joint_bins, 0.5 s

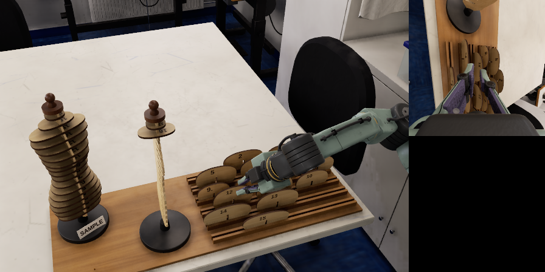R joints -37 114 -73 100 81 -98 12, 283 575 178, 33 49 -81, 71 43 55, 12. Torso joints 617. Base. Camera -487 493 950, 76 18 -62, 23 -97 0

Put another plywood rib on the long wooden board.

79 139 106 103 62 107 117 26 128 128 128 128
